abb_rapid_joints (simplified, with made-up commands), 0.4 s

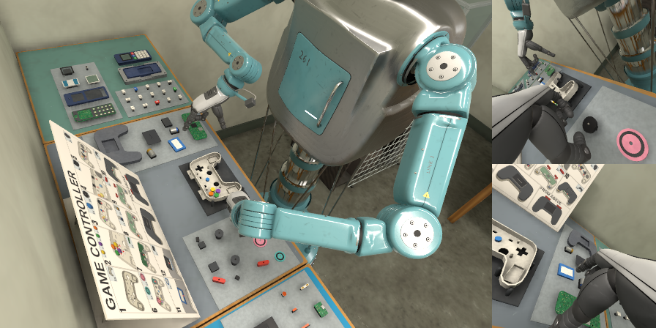R joints 41 42 -83 134 5 -102 100, 329 -161 69, 0 1 -100, 95 -31 0, 72, tips 15 -12 123, 15 105 124, 6 44 74. L joints 41 38 -57 89 86 -70 -71, 390 147 27, 0 0 -100, 24 97 0, 17, tips 17 -24 107, 17 -70 108, 6 -43 74. Torso joints 408. Base. Camera 687 462 756, -44 -49 -76, -84 52 15
T_ROB_R: MoveAbsJ [41.0,42.3,-83.3,133.7,5.4,-102.2,100.1], v10, fine, tool0;
T_ROB_R: g_MoveTo 72.0;
T_ROB_R: Set_thumb [15.2,-12.3,123.0];
T_ROB_R: Set_index [15.1,105.5,123.7];
T_ROB_R: Set_middle [6.1,43.9,74.5];
T_ROB_L: MoveAbsJ [41.1,38.3,-57.4,89.4,86.4,-69.9,-70.9], v10, fine, tool0;
T_ROB_L: g_MoveTo 17.5;
T_ROB_L: Set_thumb [17.0,-24.1,107.1];
T_ROB_L: Set_index [17.2,-70.0,107.9];
T_ROB_L: Set_middle [5.8,-43.3,74.0];
Set_torso [407.6];
Set_base [0.0,0.0,0.0];

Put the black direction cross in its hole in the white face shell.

T_ROB_R: Set_thumb [15.0,-11.9,123.1];
T_ROB_R: Set_index [15.0,105.7,124.2];
T_ROB_R: Set_middle [6.1,43.9,74.4];
T_ROB_L: MoveAbsJ [41.3,37.1,-58.9,87.0,87.5,-72.9,-78.6], v40, fine, tool0;
T_ROB_L: g_MoveTo 17.4;
T_ROB_L: Set_thumb [17.4,-24.3,106.4];
T_ROB_L: Set_index [17.2,-70.1,107.8];
T_ROB_L: Set_middle [5.8,-43.3,74.1];
Set_base [-0.2,0.2,0.0];
